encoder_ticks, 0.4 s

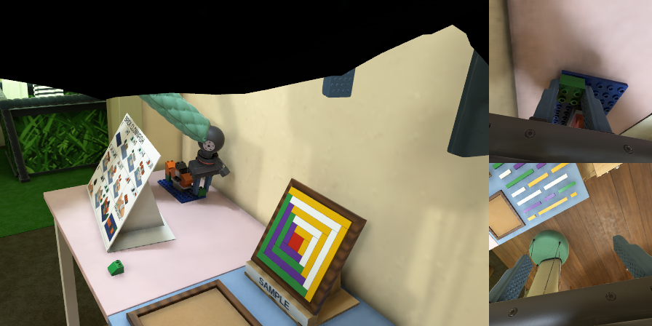R joints 65 71 -41 122 -84 115 -132, 599 -434 618, 0 0 -100, 0 -100 0, 110. L joints 72 52 -114 68 79 -59 -50, 783 628 31, -7 25 -97, -97 -26 0, 30. Torso joints 887. Base. Camera 423 -633 672, 35 86 -38, 93 -35 6
2784,2860,1576,3433,1092,3351,549,110,2871,2642,749,2818,2950,1375,1478,30,887,0,0,2048

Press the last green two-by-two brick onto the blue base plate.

2784,2860,1576,3433,1092,3352,549,110,2866,2638,750,2811,2951,1379,1476,0,887,0,0,2048
